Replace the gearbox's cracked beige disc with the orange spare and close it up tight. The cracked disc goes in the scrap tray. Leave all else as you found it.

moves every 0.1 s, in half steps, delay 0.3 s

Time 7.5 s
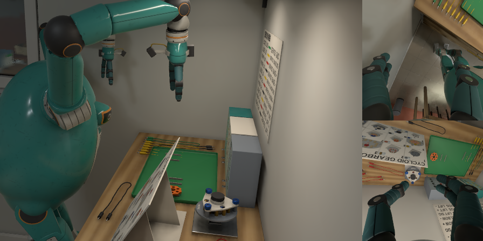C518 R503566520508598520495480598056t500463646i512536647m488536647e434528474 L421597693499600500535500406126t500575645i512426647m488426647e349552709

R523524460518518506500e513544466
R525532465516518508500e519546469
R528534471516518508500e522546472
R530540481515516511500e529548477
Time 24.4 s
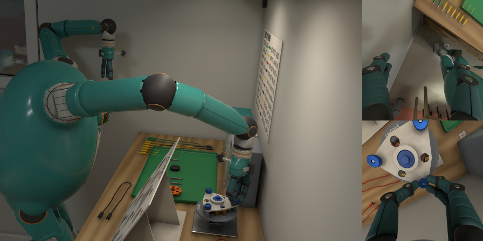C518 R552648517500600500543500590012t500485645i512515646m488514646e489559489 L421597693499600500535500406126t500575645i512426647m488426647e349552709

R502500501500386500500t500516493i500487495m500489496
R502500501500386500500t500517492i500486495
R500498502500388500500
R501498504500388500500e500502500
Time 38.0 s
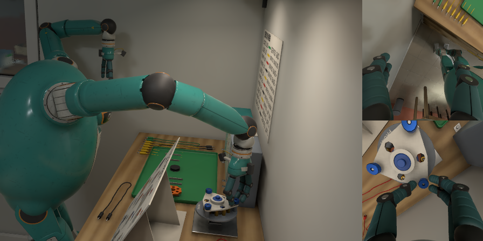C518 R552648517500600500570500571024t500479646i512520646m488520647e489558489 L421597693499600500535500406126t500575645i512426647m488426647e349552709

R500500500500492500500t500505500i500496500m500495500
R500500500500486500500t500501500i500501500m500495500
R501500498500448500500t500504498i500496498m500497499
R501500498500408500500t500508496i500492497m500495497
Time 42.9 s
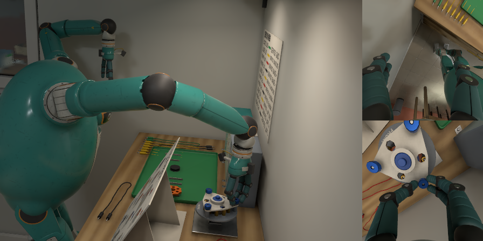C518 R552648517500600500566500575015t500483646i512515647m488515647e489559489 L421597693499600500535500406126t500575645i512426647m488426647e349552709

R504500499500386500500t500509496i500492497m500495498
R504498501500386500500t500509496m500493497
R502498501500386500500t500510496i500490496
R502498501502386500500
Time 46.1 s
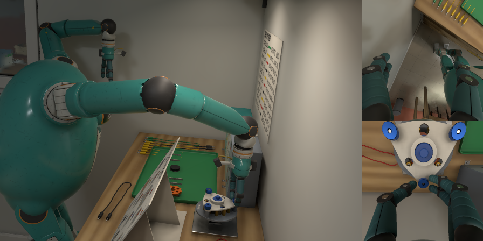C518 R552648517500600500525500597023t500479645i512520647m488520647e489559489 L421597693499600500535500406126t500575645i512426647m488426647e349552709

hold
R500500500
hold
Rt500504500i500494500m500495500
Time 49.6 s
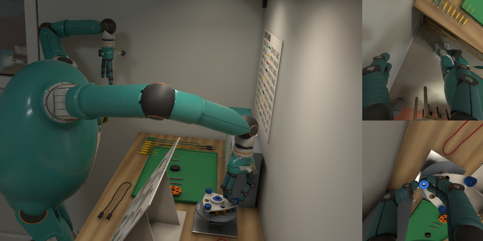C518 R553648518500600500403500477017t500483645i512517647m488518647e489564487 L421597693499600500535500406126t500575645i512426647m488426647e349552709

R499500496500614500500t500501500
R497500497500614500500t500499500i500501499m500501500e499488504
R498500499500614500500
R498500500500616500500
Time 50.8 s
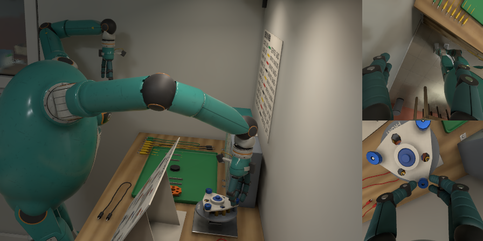C518 R552647517500600500566500575023t500479645i512520646m488520646e490558490 L421597693499600500535500406126t500575645i512426647m488426647e349552709

hold
Rt500503500i500496500m500496500
R500500500500496500500t500504500i500495500
R500500500500494500500m500495500
R500500498500492500500t500504500i500495500m500495500
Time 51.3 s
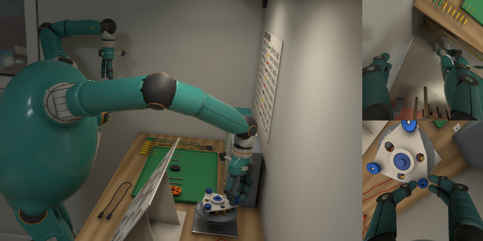C518 R552647517500600500570500571022t500480645i512519646m488519646e490558490 L421597693499600500535500406126t500575645i512426647m488426647e349552709

R500500500500484500500t500499500i500495500m500495500
R502500500500448500500t500501500i500499500m500498500
R502502500500408500500t500504498i500497498m500498499
R501500498500390500500t500509497i500495497m500498498
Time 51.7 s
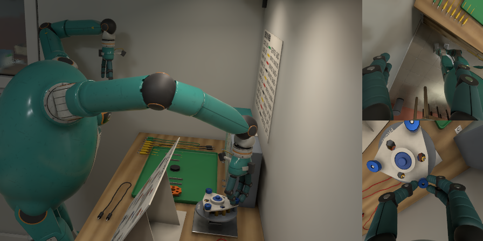C518 R552647517500600500564500577015t500482646i512515647m488514647e489558489 L421597693499600500535500406126t500575645i512426647m488426647e349552709

R502500500500386500500t500509497i500493497m500496498
R502500501500386500500t500509497i500492497m500495498e502504501
R502498501500386500500i500491497m500494498
R502498501500386500500
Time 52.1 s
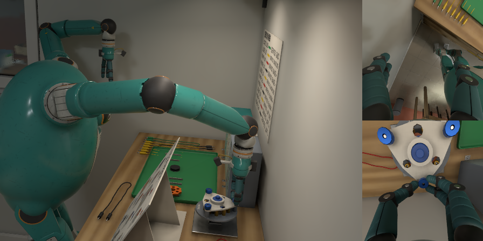C518 R553648517500600500494500600013t500484645i512515646m488513646e489561488 L421597693499600500535500406126t500575645i512426647m488426647e349552709

R502498501500386500500t500509497i500490497m500493498
R502498501500386500500
R502500501500386500500
R502500501500386500500e498502499
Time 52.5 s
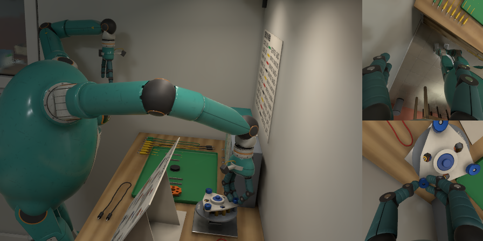C518 R553648518500600500420500560012t500485645i512515646m488513646e490562488 L421597693499600500535500406126t500575645i512426647m488426647e349552709

R500498502502386500500
R500500502502386500500
R500500502500394500500
R502500500500434498500
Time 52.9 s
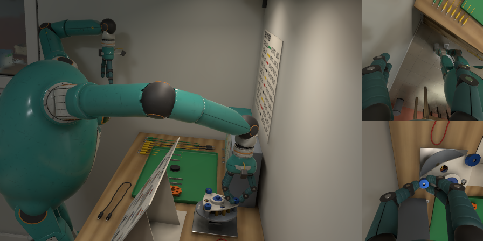C518 R553647518499600500402499479012t500486645i512516647m488514646e490564487 L421597694499600500535500406126t500575645i512426647m488426647e349552709

R502500500500476498500
hold
hold
hold
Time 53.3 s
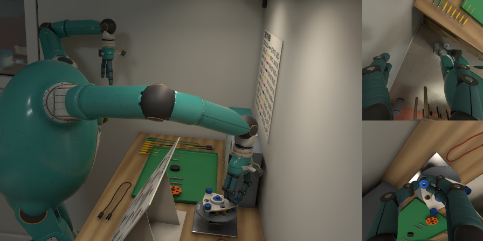C518 R553648518500600500425500434012t500485645i512515647m488514646e489565486 L421597693499600500535500406126t500575645i512426647m488426647e349552709

hold
R500500500500500500500
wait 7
R502500500500504500500t500505498i500493497m500495498
R504500499500514500500t500502499i500498499m500498499
R504500499500554500500t500499500i500501500m500501500
R504500499500594500500t500498500i500502500m500502500
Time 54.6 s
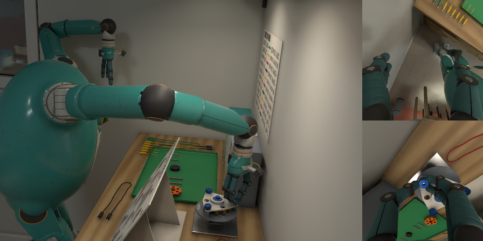C518 R552648518500600499425499434012t500485645i512515647m488513646e489565486 L421597693499600500535500406126t500575645i512426647m488426647e349552709

R503500497500612500500t500496500i500504500m500503500
R501500498500614500500t500496500i500504500m500502500
R500500500500614500500i500504500e499488504
R500500498500616500500i500502500
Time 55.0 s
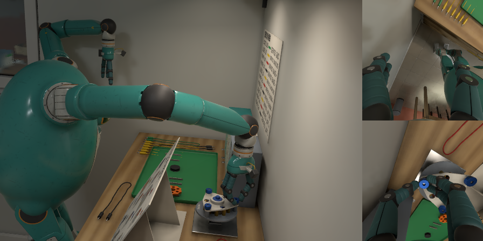C518 R553647518500600500403499477016t500484645i512517647m488517647e489565487 L421597693499600500535500406126t500575645i512426647m488426647e349552709

R500500498500616500500
R498500499500614500500m500502500
R498500499500614500500i500499500
R498500499500616500500t500499501e501488506
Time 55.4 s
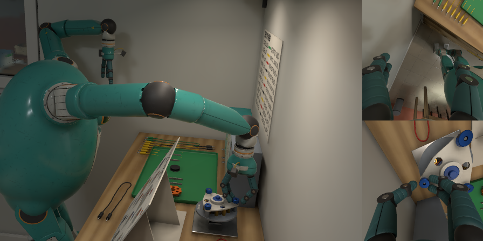C518 R553647518500600500420500560022t500480645i512521647m488518647e490563487 L421597693499600500535500406126t500575645i512426647m488426647e349552709

R498500499500616500500
R498500500500616500500
R498500499500614502500
R498500500500606500500
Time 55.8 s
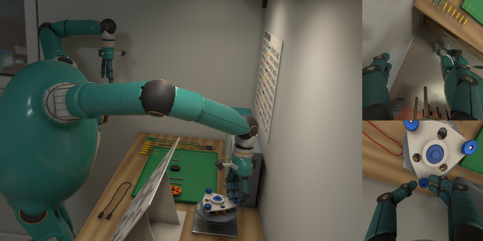C518 R553647517500600500493500600023t500480646i512520647m488520647e489561488 L421597693499600500535500406126t500575645i512426647m488426647e349552709

R498500500500568500500
R500500502500524500500
R500500500
R500500500
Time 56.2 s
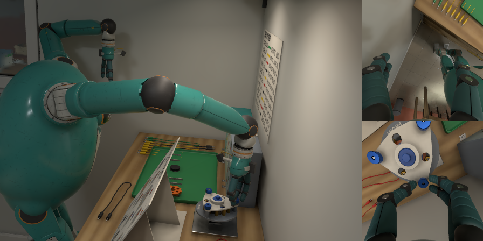C518 R552648517500600500567500575024t500479646i512520647m488520647e489560488 L421597693499600500535500406126t500575645i512426647m488426647e349552709

Rt500506500i500495500m500495500
R500500500500496500500i500494500m500494500
R500500500500494500500t500507500
R500500500500492500500t500501499i500494499m500494499
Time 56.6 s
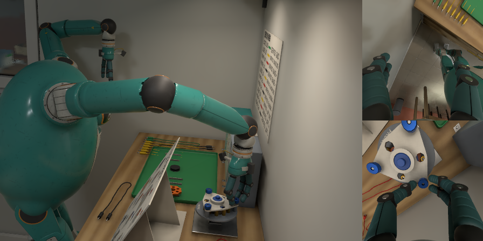C518 R552647517500600500570500572022t500480646i512519647m488520647e489560488 L421597693499600500535500406126t500575645i512426647m488426647e349552709

R500500500500484500500t500505498i500497499m500498499
R502500500500448500500t500509496i500494497m500496498
R502500500500408500500t500513495i500492496m500494497e500502500
R502500500500390500500t500509497i500494498m500496499
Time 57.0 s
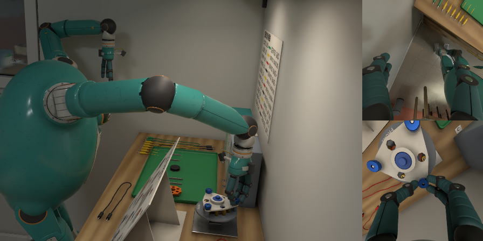C518 R552647517500600500564500577015t500483646i512516647m488514647e489560488 L421597693499600500535500406126t500575645i512426647m488426647e349552709

R504498501500386500500t500508497i500493498m500496499
R504498501500386500500t500509496i500492497m500495498
R502498501500386500500t500510496i500491497
R502498501500386500500i500490496m500494497
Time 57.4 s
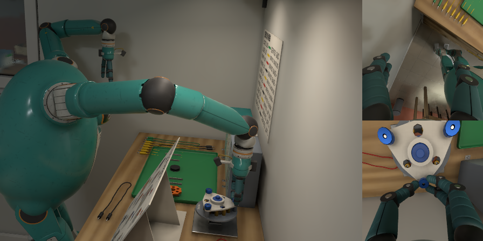C518 R553648517500600500494500600012t500485645i512516647m488513646e489561488 L421597693499600500535500406126t500575645i512426647m488426647e349552709

R502498501500386500500t500510496e500502500
R502498501500386500500i500489496
R500498502500386500500m500493498
R500500502500386500500
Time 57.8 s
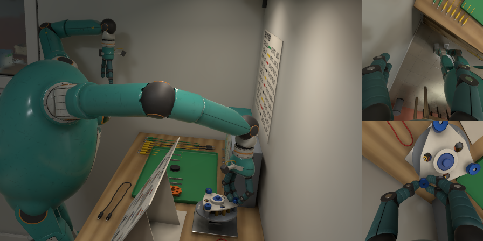C518 R553648518499600500421500561011t500486645i512516647m488513646e490563487 L421597693499600500535500406126t500575645i512426647m488426647e349552709

R500498502502384500500
R500498502502384500500e500502498
R500500500500394498500
R502498500500434498500
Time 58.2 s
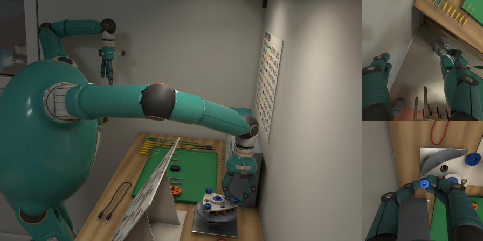C518 R553648518499600500402499479011t500486645i512516647m488514646e489565487 L421597693499600500535500406126t500575645i512426647m488426647e349552709

R502498500500476500500
hold
hold
R500500500500500500500
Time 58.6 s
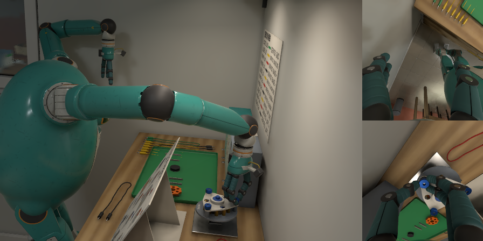C518 R553648519500600500425500434011t500486645i512516647m488514646e489565486 L421597693499600500535500406126t500575645i512426647m488426647e349552709

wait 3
R502500500500504500500t500508497i500490497m500494498
R504498499500516500500t500503499i500496499m500498499
R503498497500554498500t500499500i500501500m500501500
R503500497500594498500t500498500i500502500m500502500
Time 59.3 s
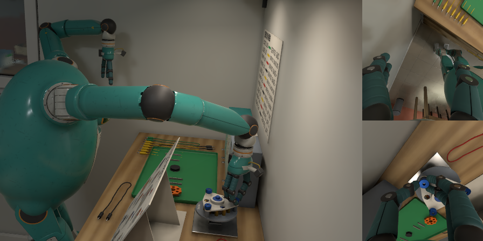C518 R553648519499600500425499434011t500486645i512516647m488513646e489565486 L421597693499600500535500406126t500575645i512426647m488426647e349552709

R503500497500612500500t500497500i500503500m500502500
R502500500500616500500t500496500i500504500m500503500
R500500498500614500500e501488506
R500500498500614500500m500501499
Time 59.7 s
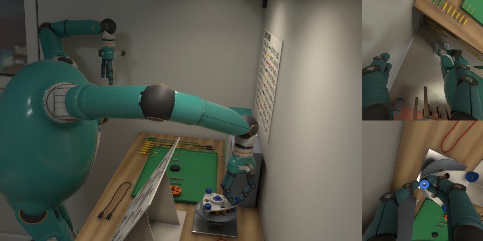C518 R553647518500600500401500488017t500484645i512518647m488517647e489565487 L421597693499600500535500406126t500575645i512426647m488426647e349552709

R500500498500614500500t500498500i500500499m500501500
R498502499500616500500m500501500
R498500499500616500500i500499500
R498500499500616500500
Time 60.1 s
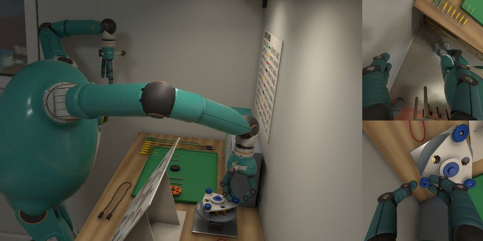C518 R553647518500600500426500567022t500480646i512521647m488519646e489563487 L421597693499600500535500406126t500575645i512426647m488426647e349552709

R498500499500616500500e499488504
R498500499500614500500
R498498500500614500500
R498500500500608502500
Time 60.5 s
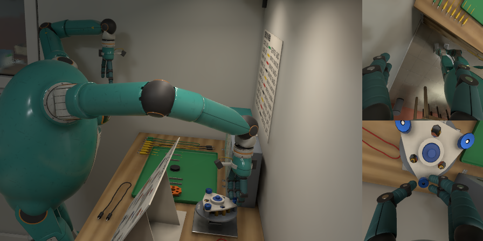C518 R553648517500600500504500600023t500479646i512520647m488519647e489562488 L421597693499600500535500406126t500575645i512426647m488426647e349552709

R498500500500568500500
hold
hold
hold
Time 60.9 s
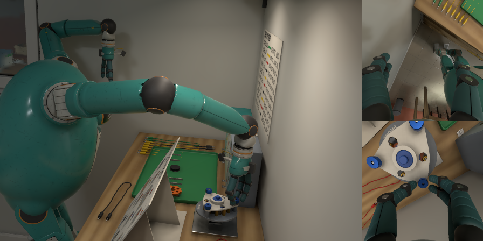C518 R552647517500600500569500573023t500479646i512520647m488519647e489560488 L421597693499600500535500406126t500575645i512426647m488426647e349551709

R500500500500496500500t500505500i500494500m500495500
R500500500500494500500
R500500500500492500500t500505500i500494500m500495500
R502500500500486500500t500501500i500494500m500495500
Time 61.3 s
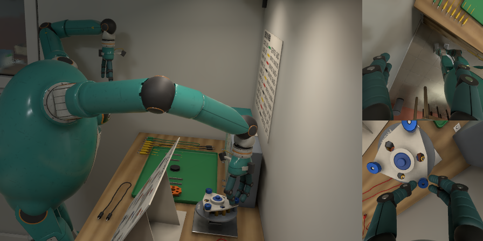C518 R552647517500600500569500572022t500480646i512519647m488519647e489560488 L421597693499600500535500406126t500575645i512426647m488426647e349551709

R502500500500454500500t500503499i500498499m500499499
R502500500500420500500t500506498i500495498m500497499e500500500
R502500500500404500500t500510496i500493497m500495498
R504500499500400500500t500510496i500492497m500494498
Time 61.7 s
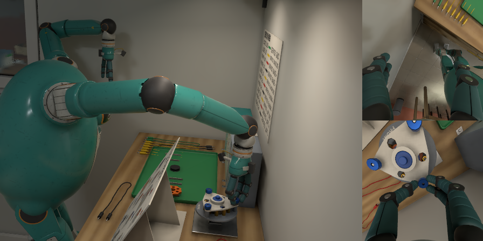C518 R552647517500600500555500583014t500482646i512515648m488513647e489561488 L421597693499600500535500406126t500575645i512426647m488426647e349551709

R504498499500400500500t500510496i500491497
R504498501500402500500t500510496i500491496m500494497
R504500501500402500500
R502500501500400500500
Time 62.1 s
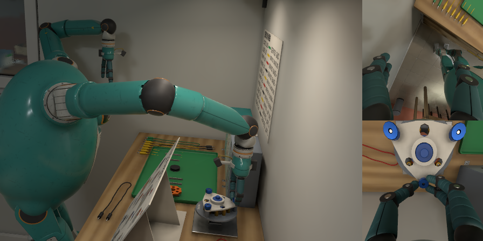C518 R553647517500600500485500599012t500485645i512515647m488513646e489562488 L421597693499600500535500406126t500575645i512426647m488426647e349552709

R502498501500400500500m500494498e500502500
R502498501500400500500
R502498501500400500500
R502498501502402500500
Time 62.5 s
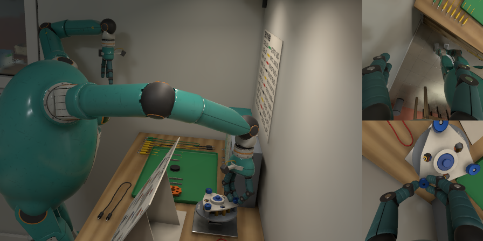C518 R553648518499600500422500562012t500485645i512515647m488513646e490564487 L421597693499600500535500406126t500575645i512426647m488426647e349552709

R502498501502404500500
R502496501500406498500e500498500
R500494502500408498500
R500494502500410500500
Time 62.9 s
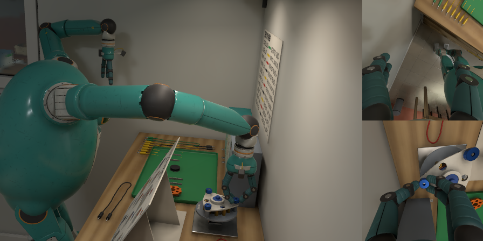C518 R553647518499600500400499494012t500486645i512516647m488514646e489565487 L421597693499600500535500406126t500575645i512426647m488426647e349552709

R502492500500424500500
R502492500501442498500
R502492500501468498500
R502498500500488500500t500508497i500490496m500492497
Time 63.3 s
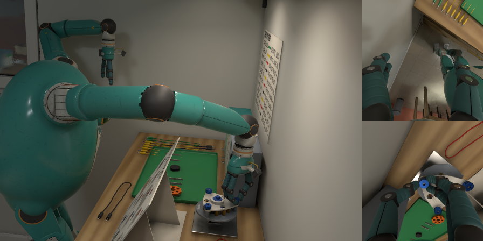C518 R553647518499600499424499435012t500486645i512516647m488514646e489565486 L421597693499600500535500406126t500575645i512426647m488426647e349552709

hold
hold
R498484499500502500500
R492470500500504500500
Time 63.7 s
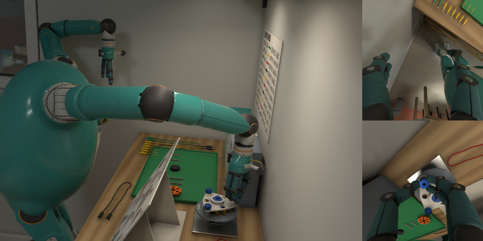C518 R553646518500600500435500424012t500486645i512515646m488514646e489566486 L421597693499600500535500406126t500575645i512426647m488426647e349552709

R475474508500510500500t500507498i500492498m500494498
R456486523500516500500t500505498i500493498m500495498
R439494545500524500500
R426498569500530500500e488482493
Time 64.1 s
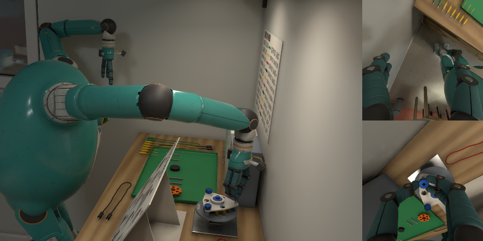C518 R551642519500600500433500426012t500485645i512515646m488513646e487563484 L421597693499600500535500406126t500575645i512426647m488426647e349552709

R419500585500534500500i500494498m500496499e497480505
R417502593500536500500e505484513
R416506598500536502500t500508496i500493497m500495498e516490525
R420510597500536502500t500509496i500492497m500494497e525494535
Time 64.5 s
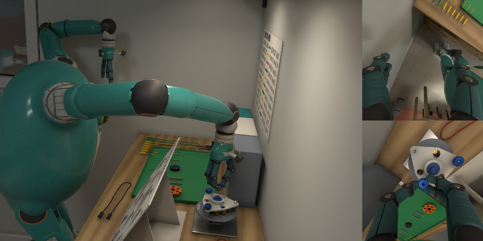C518 R535641533501600500419500442012t500484645i512515646m488513646e484559482 L421597693499600500535500406126t500575645i512426647m488426647e349552709

R420512597500536500500t500510496i500491497m500493497e529492545
R420516597500536500500t500509497e534492558
R422518596500536500500m500494498
R420526595500536502500
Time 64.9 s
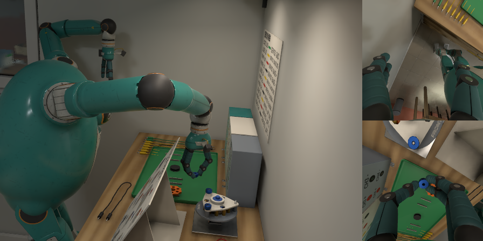C518 R517643554500600499406500466012t500485645i512514646m488513646e489558490 L421598693499600500535500406126t500575645i512426647m488426647e350552709

R421532593502534501500
R425538590502534500500
R429548580500534500500e532520599
R436556567500530500500e524528595
